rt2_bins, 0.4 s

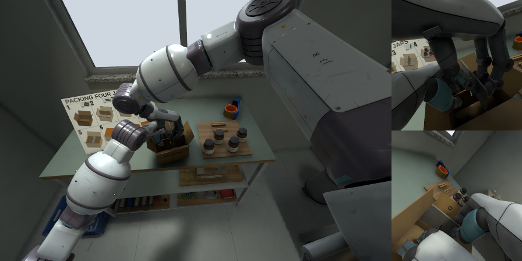R 617 -24 1009, -17 -6 -98, 8 -100 4, 0, tips 22 49 153, 30 66 154, 6 67 154. L 646 37 948, 5 -25 -97, -100 -2 -4, 0, tips 22 -48 153, 29 -68 154, 6 -66 154. Base. Head -14 46. Camera 162 -20 1498, 68 -17 -72, -25 -97 0

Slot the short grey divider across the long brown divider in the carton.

0 127 128 110 128 128 128 255 128 128 128 128 128 128 128 128 128 128 128 121 128 128 128 255 128 128 128 128 128 128 128 128 128 128 128 128 128 128
